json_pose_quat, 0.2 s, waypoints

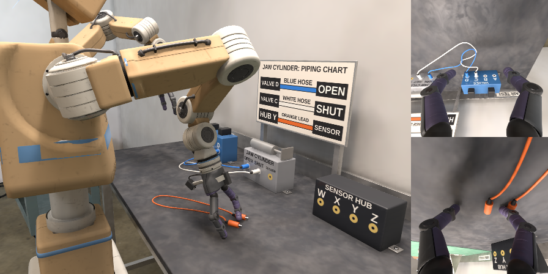R 355 -275 17, 21 -33 -92, 84 54 0, 76, tips 0 -46 146, 0 46 146. L 409 263 230, 21 0 -98, 0 100 0, 92, tips 0 54 146, 0 -54 147. Base. Camera -38 -859 426, 46 85 -25, 88 -48 1
{"right": {"position": [0.355, -0.275, 0.017], "rotation": [0.176, 0.470, 0.860, -0.095], "gripper": 0.076, "thumb": [0.000, -0.046, 0.146], "index": [0.000, 0.046, 0.146]}, "left": {"position": [0.409, 0.263, 0.230], "rotation": [0.105, -0.001, 0.994, -0.001], "gripper": 0.092, "thumb": [0.000, 0.054, 0.146], "index": [0.000, -0.054, 0.147]}, "base": [0.000, 0.000, 0.000]}

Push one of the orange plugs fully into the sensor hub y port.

{"right": {"position": [0.360, -0.272, 0.017], "gripper": 0.075, "thumb": [0.000, -0.046, 0.147], "index": [0.000, 0.046, 0.147]}, "left": {"position": [0.409, 0.262, 0.230], "thumb": [0.000, 0.055, 0.146]}}
